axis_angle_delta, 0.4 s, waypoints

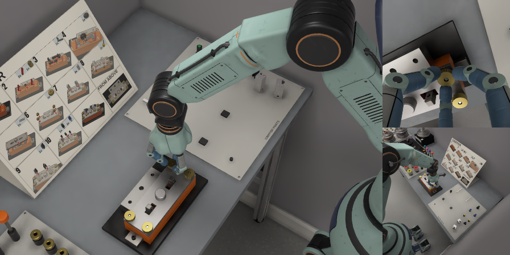R 459 169 74, 0 0 -100, -83 -56 0, 20, tips 0 -17 147, 15 9 146, -17 9 146. Base. Camera 47 704 1153, 32 -49 -81, -83 -56 0

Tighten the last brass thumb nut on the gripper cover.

position: 0.0 0.0 -0.1; rotation: -0.09 0.09 0.99 0.3; gripper: 2.7; thumb: 0.0 -0.3 0.0; index: 0.3 0.2 0.0; middle: -0.3 0.2 0.0
base: 0.0 0.0 0.0
